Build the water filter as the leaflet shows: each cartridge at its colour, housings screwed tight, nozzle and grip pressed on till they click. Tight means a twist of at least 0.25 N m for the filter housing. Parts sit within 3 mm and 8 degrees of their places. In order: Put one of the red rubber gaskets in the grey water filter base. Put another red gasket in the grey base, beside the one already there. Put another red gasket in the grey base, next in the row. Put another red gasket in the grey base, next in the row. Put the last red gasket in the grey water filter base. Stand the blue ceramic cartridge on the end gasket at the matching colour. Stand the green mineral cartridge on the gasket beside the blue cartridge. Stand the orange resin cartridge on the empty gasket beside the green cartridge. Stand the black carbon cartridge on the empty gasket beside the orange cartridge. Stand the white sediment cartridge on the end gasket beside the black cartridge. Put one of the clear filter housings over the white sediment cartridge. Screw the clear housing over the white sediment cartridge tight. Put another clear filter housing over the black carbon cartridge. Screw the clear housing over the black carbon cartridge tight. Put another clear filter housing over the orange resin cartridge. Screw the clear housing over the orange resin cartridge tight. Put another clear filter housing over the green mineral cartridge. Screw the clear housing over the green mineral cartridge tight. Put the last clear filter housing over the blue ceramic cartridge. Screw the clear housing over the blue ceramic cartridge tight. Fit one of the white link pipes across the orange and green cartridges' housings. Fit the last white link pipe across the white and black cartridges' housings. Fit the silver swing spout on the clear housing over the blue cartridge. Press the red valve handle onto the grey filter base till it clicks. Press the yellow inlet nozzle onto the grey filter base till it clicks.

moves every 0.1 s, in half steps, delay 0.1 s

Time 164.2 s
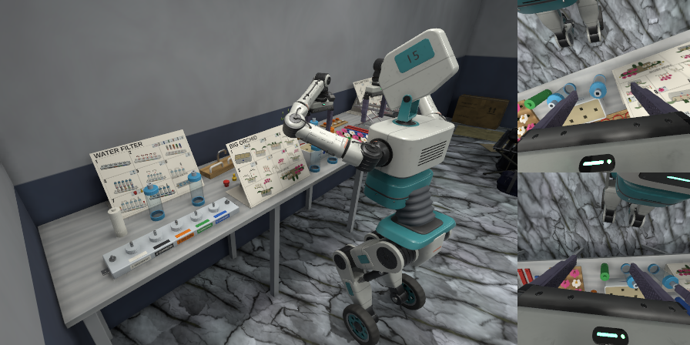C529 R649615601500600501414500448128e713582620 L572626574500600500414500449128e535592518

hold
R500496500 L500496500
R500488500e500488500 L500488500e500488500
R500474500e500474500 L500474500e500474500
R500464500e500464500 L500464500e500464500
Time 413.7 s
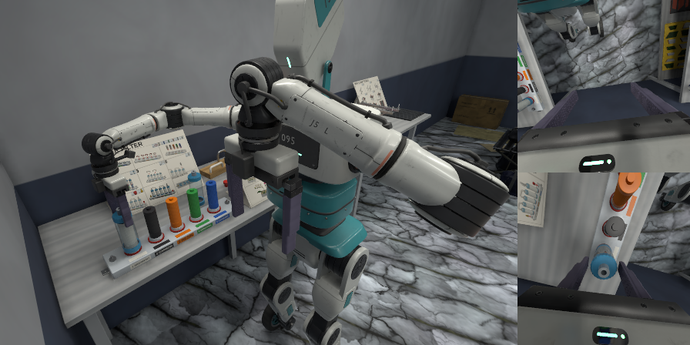C529 R387639428500600500577500436071e420573495 L500586350500600500567500426128e563550324

R500500500500500500497
hold
hold
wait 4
R500500500500500500497
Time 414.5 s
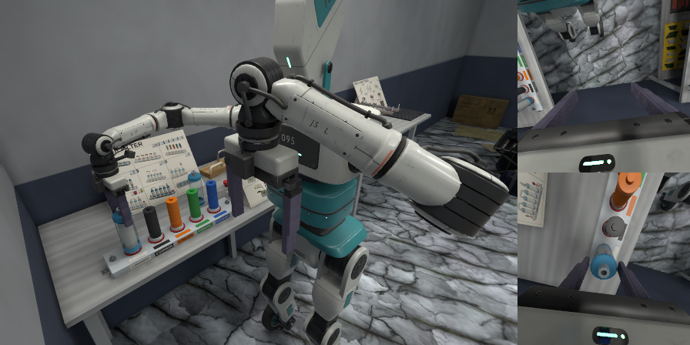C529 R387639428500600500577500436068e420573495 L500586350500600500567500426128e563550324

hold
R500500500500500500497
hold
R500500500500500500497
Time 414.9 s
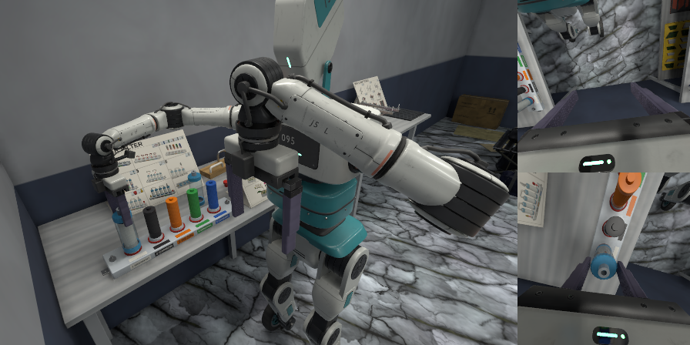C529 R387639428500600500577500436062e420573495 L500586350500600500567500426128e563550324

hold
R500500500500500500497
hold
R498500500500500500497
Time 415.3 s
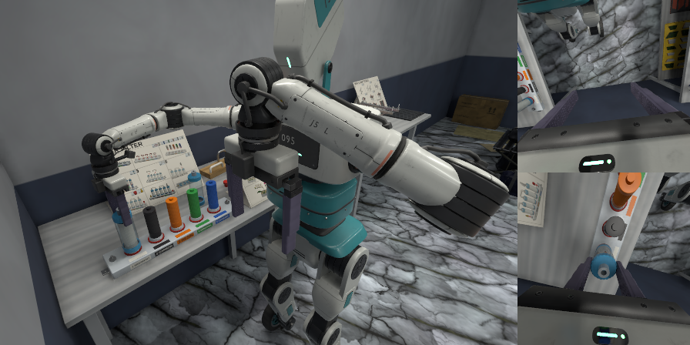C529 R387639428500600500577500436057e420573495 L500586350500600500567500426128e563550324

hold
R500500500500500500497
hold
R500500500500500500497
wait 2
R498500500500512500500
R498502500500524500500
R498502500500526500500
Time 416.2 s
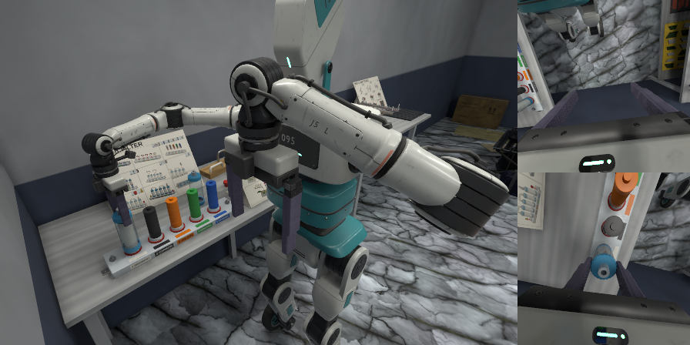C529 R387639428500600500571500429057e420573495 L500586350500600500567500426128e563550324

R500502500500528500500
R500502500500546500500
R500502500500568500500
R500502500500582500500
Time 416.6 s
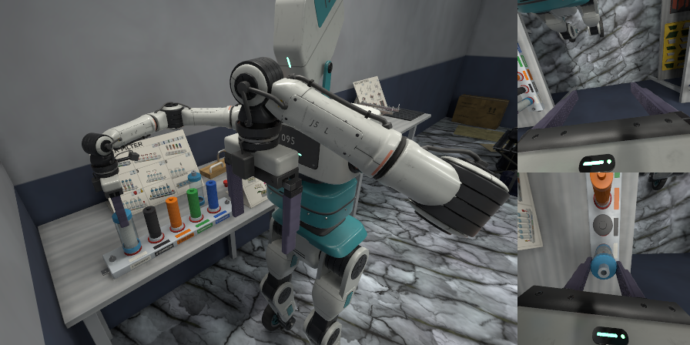C529 R387639428499600500541500409057e420573495 L500586350500600500567500426128e563550324

R500502500500590500500
R500502500500594500500
R500502500500594500500e502496500
R500502500500594500500e500494500
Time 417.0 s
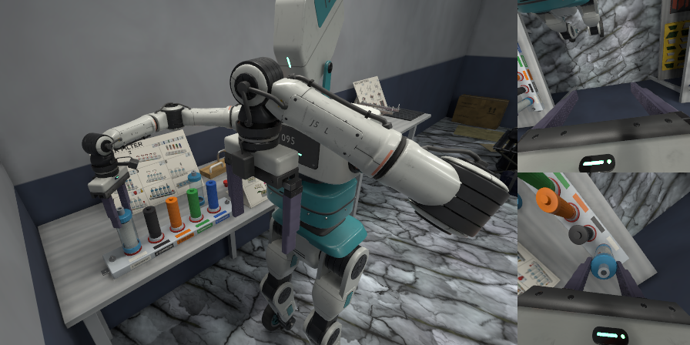C529 R387639428499600500472500404057e420573495 L500586350500600500567500426128e563550324

R500500500500594500500e500496500
R500500500500594500500
R500500500500594500500
R500500500500594500500
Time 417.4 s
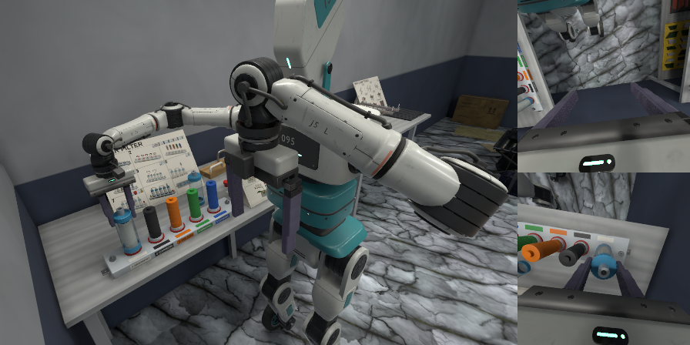C529 R387639428500600501415500447057e420573495 L500586350500600500567500426128e563551324

R500500500500594500500
R500500500500594500500
R500500500500594500500
R498500500500596500500
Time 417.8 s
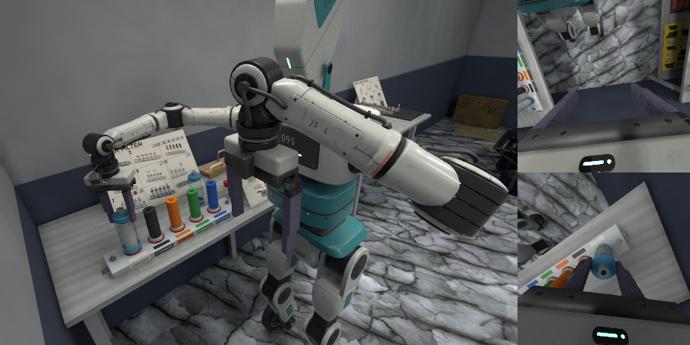C529 R386639428500600501401500516057e420573495 L500586350500600500567500426128e563551324

R498500498500596500500e500494496
R498500498500594500500e500492496
R498500500500594500500
R498500500500594500500
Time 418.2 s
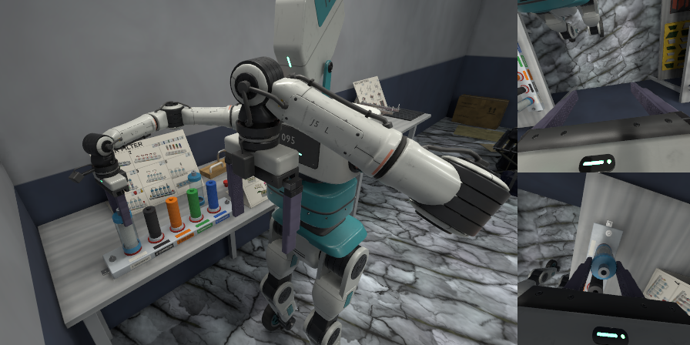C529 R386640428501600500437500578057e420572495 L500586350500600500567500426128e563550324

R498500500500594500500
R498500500500594500500
R498500500500594500500
R498500500500594500500
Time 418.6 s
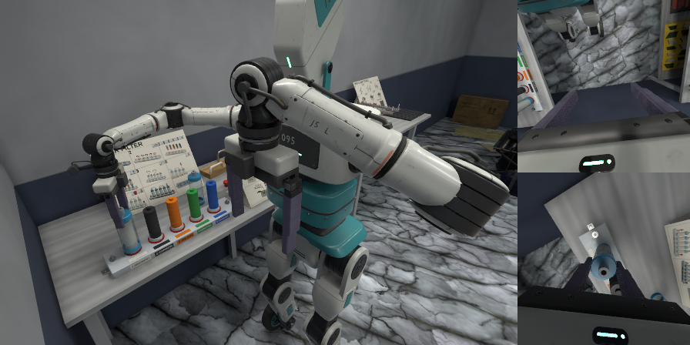C529 R386640428501600500505500600057e420573495 L500586350500600500567500426128e563550324

R498500500500594500500
R498498500500594500500e500494500 Le500502500
R498498500500594500500e500492498
R498498500500596500500e500496500
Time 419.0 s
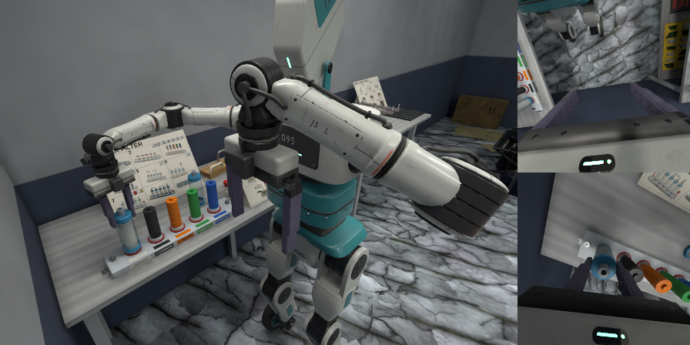C529 R386640428501600499570500572057e420572495 L500586350500600500567500426128e563551324

R498498500500594500500e500498498
R498498500500588500500
R498498500500580500500
R498498500500568500500
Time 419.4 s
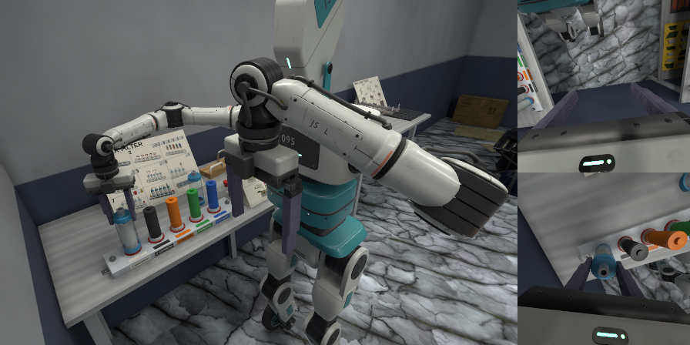C529 R386640428500600499599500512057e420572495 L500586350500600500567500426128e563551324

R498498500500554500500
R498498500500532500500
hold
hold
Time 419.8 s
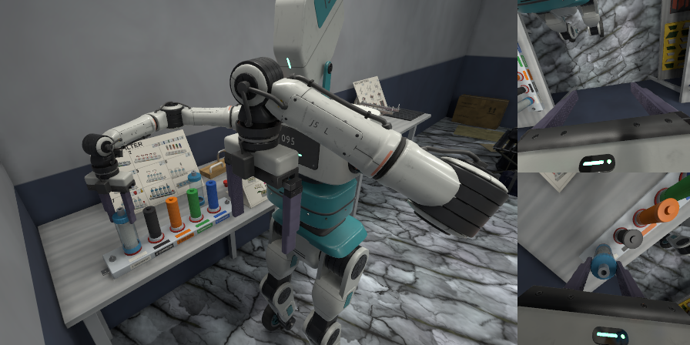C529 R386640428500600499599500486057e420572495 L500586350500600500567500426128e563551324

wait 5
R498498500500500500515
hold
hold
hold
R500498500
hold
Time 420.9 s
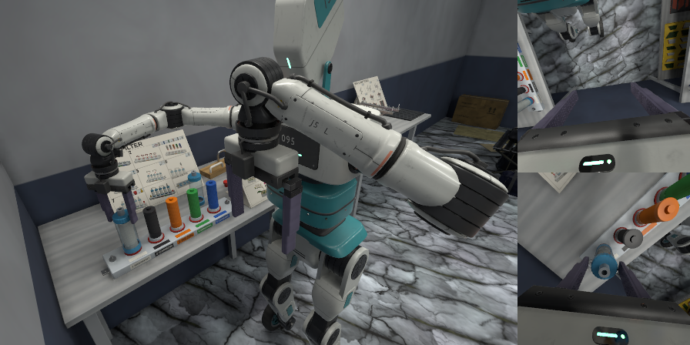C529 R386639428500600499599500486072e420572495 L500586350500600500567500426128e563551324

hold
hold
R500500500500476500500
R500500500500452500500
R500500500500436500500
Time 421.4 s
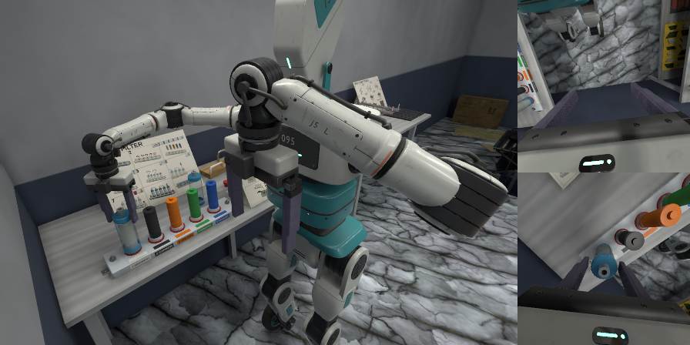C529 R386639428500600499600500504072e420572495 L500586350500600500567500426128e563551324

R500500500500422500500
R500500500500412500500
R500500500500404500500
R500500500500402500500e500494502 Le502500500
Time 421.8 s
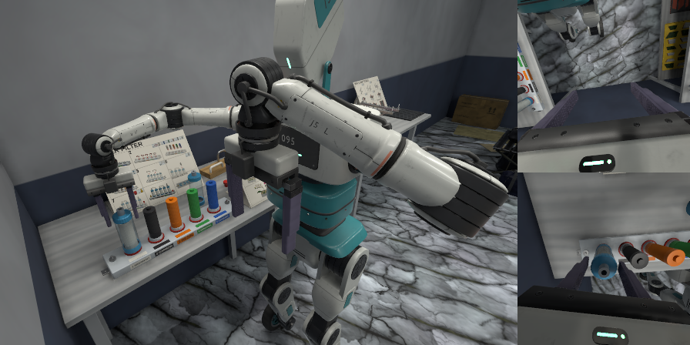C529 R386639428501600500576500565072e420573495 L500586350500600500567500426128e563551324

R500500500500402500500
R500500500498402500500
R500500500500402500500
R500500500500402500500
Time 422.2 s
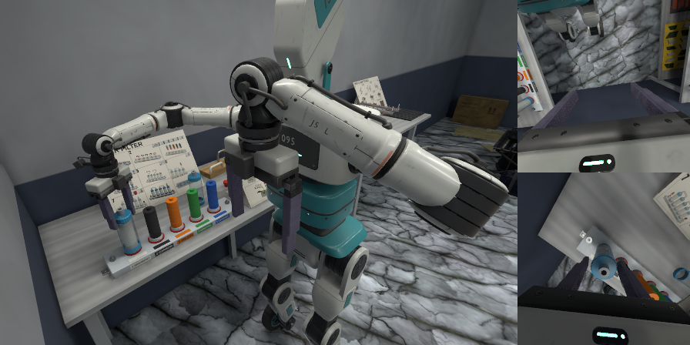C529 R386639428501600500511500599072e420573495 L500586350500600500567500426128e563551324

R500500500500402500500
R498500500500402500500
R500500500500402500500
R500500500500402500500e500494500
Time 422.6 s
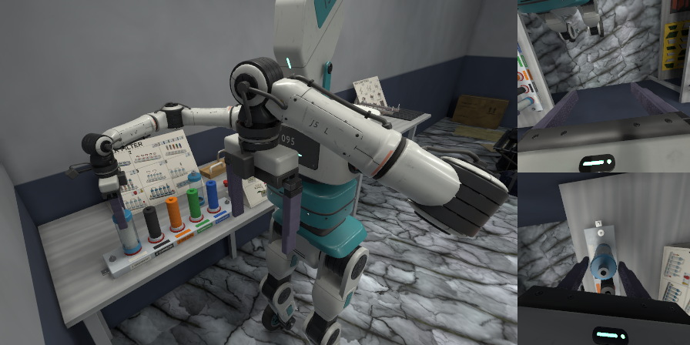C529 R386639428501600501440500580072e420573495 L500586350500600500567500426128e563551324

R500500500498402500500 Le498504500
R500500500498402500500
R500500500500402500500e500496498
R500498500500402500500
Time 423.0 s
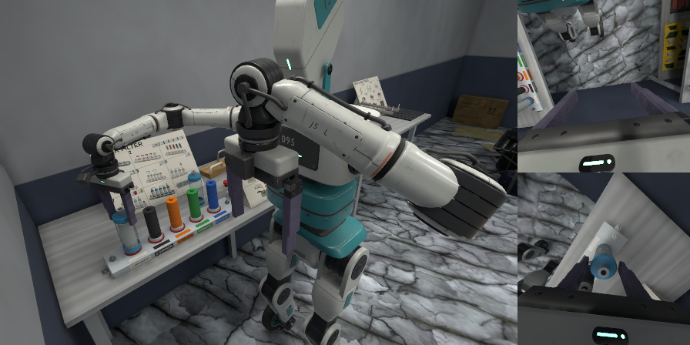C529 R386639427500600501401500516072e420573495 L500586350500600500567500426128e563551324

R500500500500404500500
R500502500500404500500
R500500500500402500500
R500500500500402500500
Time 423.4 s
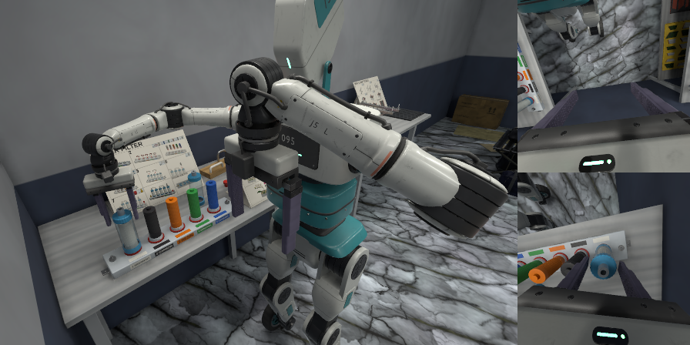C529 R387640427500600500417500445072e420573495 L500586350500600500567500426128e563551324

R500500500500402500500
R500500500500402500500
R500500500500402500500
R500500500500402500500
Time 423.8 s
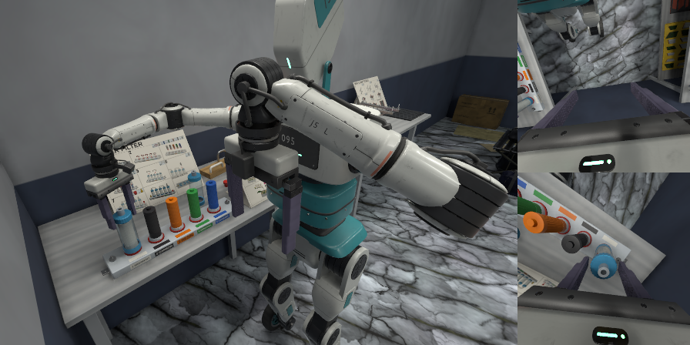C529 R387639428499600500477500403072e420573495 L500586350500600500567500426128e563551324

R500500500500402500500e502494500
R500500500500402500500e500492500
R500500500500404500500
R500500500500414500500
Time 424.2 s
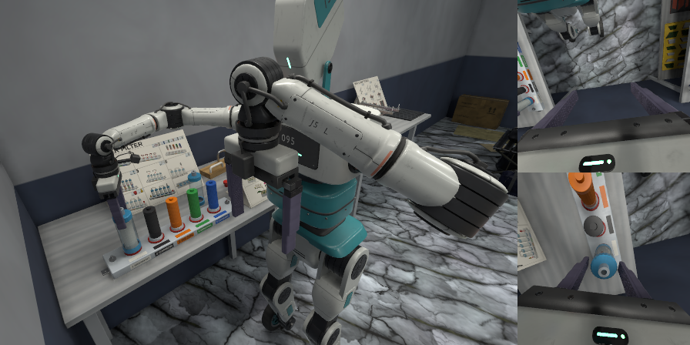C529 R387639428500600499550500413072e420573495 L500586350500600500567500426128e563551324

R500500500500428502500
R500500500500456502500
hold
hold
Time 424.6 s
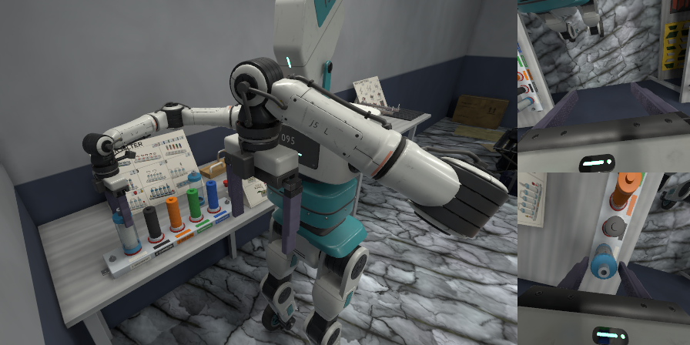C529 R387639428499600499577500436072e420573495 L500586350500600500567500426128e563551324

hold
R500500500500500500497
hold
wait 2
R500500500500500500497
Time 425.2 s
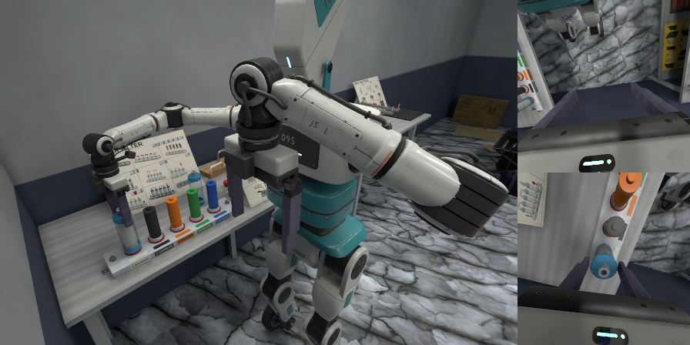C529 R387640428499600499577500436069e420573495 L500586350500600500567500426128e563551324

hold
R500500500500500500497
hold
R500500500500500500497
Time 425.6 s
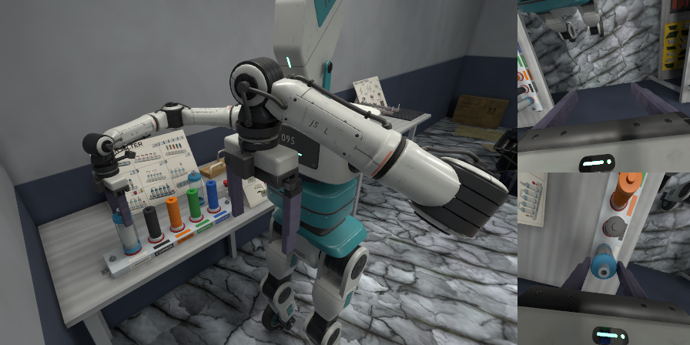C529 R387640428499600499577500436063e420573495 L500586350500600500567500426128e563551324

hold
R500500500500500500497
hold
R500500500500500500497
